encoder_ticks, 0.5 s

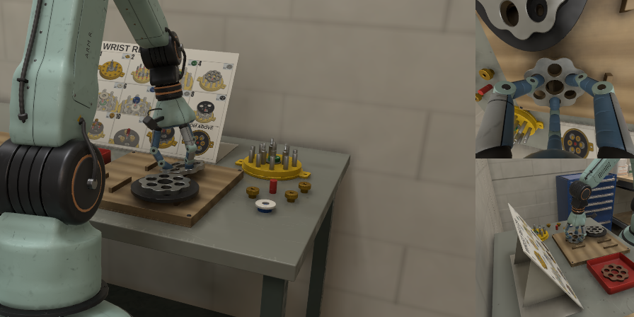R joints 14 7 115 -13 49 -41, 366 -149 45, -6 -20 -98, 81 56 -17, 40, tips 0 -28 147, 25 14 146, -23 13 147. Torso joints 154. Base. Camera -703 -243 409, 95 -3 -31, -1 -100 6
2211,2122,3354,1904,2606,1587,40,0,-28,147,25,14,146,-23,13,147,154,0,0,2048

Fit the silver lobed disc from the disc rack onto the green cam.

2214,2105,3313,1916,2665,1566,20,0,-3,135,-5,-3,130,6,-3,129,154,0,0,2048
